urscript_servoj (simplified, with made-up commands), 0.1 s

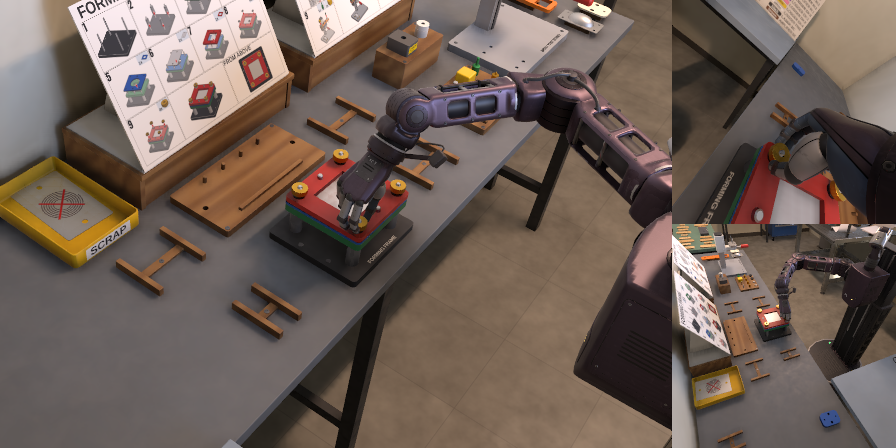R joints 93 34 -96 85 115 -55 -38, 532 -34 114, 0 0 -100, 15 99 0, 20, tips 13 24 104, 20 56 105, 5 57 104, -9 34 54, -18 33 49. Torso joints 568. Base. Camera 83 892 1080, 34 -64 -69, -82 -56 11
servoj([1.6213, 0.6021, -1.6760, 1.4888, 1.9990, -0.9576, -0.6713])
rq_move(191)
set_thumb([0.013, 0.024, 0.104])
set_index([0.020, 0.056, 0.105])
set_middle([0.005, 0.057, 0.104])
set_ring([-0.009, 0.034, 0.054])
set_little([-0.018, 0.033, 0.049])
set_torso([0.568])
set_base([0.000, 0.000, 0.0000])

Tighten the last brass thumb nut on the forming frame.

servoj([1.6683, 0.6312, -1.7422, 1.5879, 1.8764, -0.8429, -0.3892])
rq_move(241)
set_thumb([0.017, 0.055, 0.089])
set_index([0.018, 0.041, 0.100])
set_middle([0.005, 0.043, 0.098])
set_ring([-0.009, 0.034, 0.052])
set_little([-0.017, 0.033, 0.047])
set_base([0.000, 0.000, 0.0001])
